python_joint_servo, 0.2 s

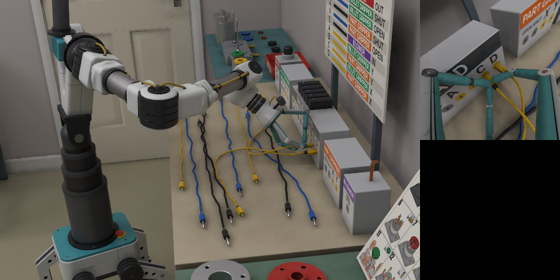R joints 79 82 -76 110 -146 74 42, 611 -570 40, 56 -55 -62, -78 -12 -61, 7, tips 0 -4 160, 12 5 166, -12 5 166. Torso joints 251. Base. Camera -250 -1906 877, 33 83 -45, 91 -40 -6
arm.servo_j([1.370, 1.431, -1.321, 1.925, -2.540, 1.299, 0.740])
arm.gripper.move(0.007)
arm.move_thumb(0.000, -0.004, 0.160)
arm.move_index(0.012, 0.005, 0.166)
arm.move_middle(-0.012, 0.005, 0.166)
torso.move(0.251)
base.move(0.000, 0.000, 0.000)

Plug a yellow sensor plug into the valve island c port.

arm.servo_j([1.342, 1.459, -1.333, 1.960, -2.624, 1.225, 0.800])
arm.gripper.move(0.003)
arm.move_thumb(0.000, 0.003, 0.158)
arm.move_index(-0.010, -0.005, 0.152)
arm.move_middle(0.009, -0.005, 0.152)
